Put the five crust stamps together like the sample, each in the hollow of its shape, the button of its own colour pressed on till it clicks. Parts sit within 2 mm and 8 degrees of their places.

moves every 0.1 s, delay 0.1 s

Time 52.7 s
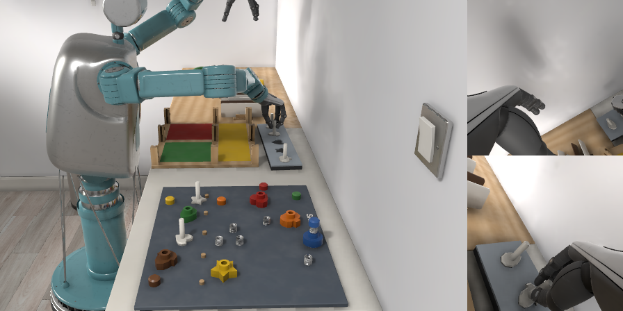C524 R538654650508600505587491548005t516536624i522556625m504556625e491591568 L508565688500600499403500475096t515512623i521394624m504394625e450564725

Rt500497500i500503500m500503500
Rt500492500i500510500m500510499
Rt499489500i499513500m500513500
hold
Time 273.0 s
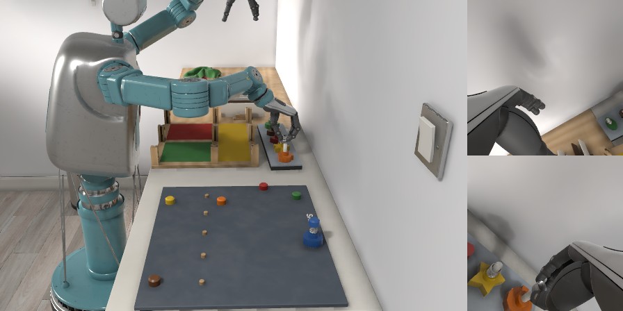C524 R542644595508600501600492502011t516533624i521560625m504557625e474592532 L508565688500600499403500475096t515512623i521394624m504394625e450564725

R500501500t500506499i500495499
Rt500504499i500496498
hold
Rt501505499i499497499
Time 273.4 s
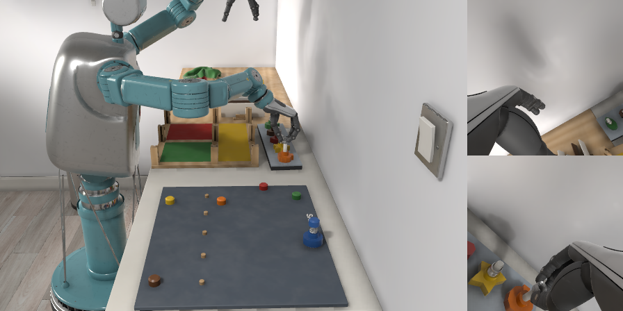C524 R542644595508600501600492502011t515532624i521560625m504557625e474592532 L508565688500600499403500475096t515512623i521394624m504394625e450564725

hold
R500501499
R500502499
R500502499
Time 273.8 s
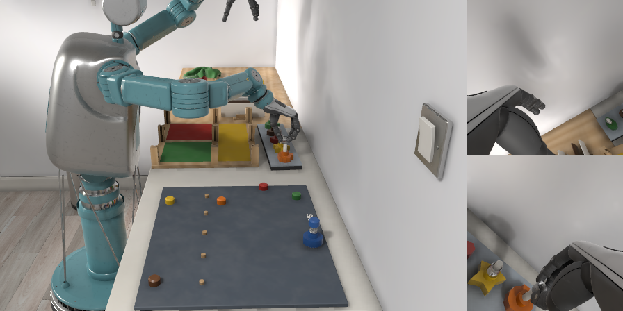C524 R542644595508600501600492502011t515533624i521560625m504557625e474592532 L508565688500600499403500475096t515512623i521394624m504394625e450564725

R500502500
R500503500
R500503500
R500503500i500495499
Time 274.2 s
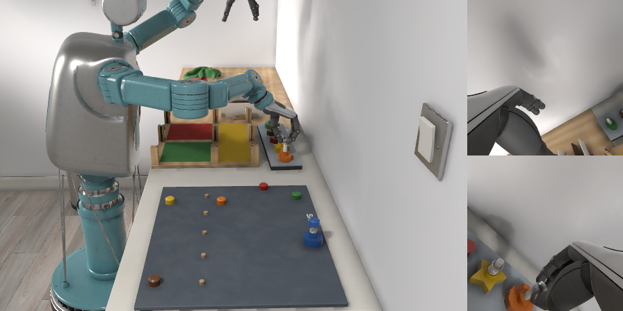C524 R542645595508600501600492502011t515533624i521561625m504557625e474593532 L508565688500600499403500475096t515512623i521394624m504394625e450564725

R500503500t500506498
R500504500
R500505500
R500504500
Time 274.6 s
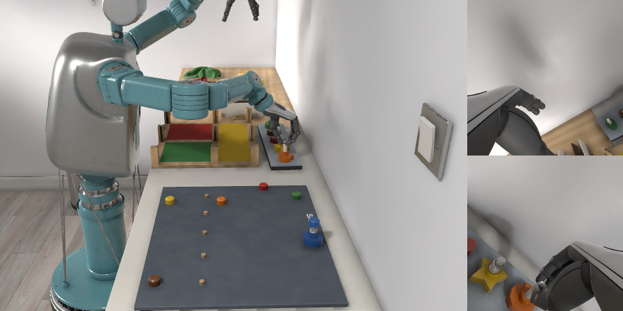C524 R542647595508600501600492502011t515533624i521560626m504557625e474593532 L508565688500600499403500475096t515512623i521394624m504394625e450564725

hold
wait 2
R500502500499500499500
R500505500
R500506501499500500500
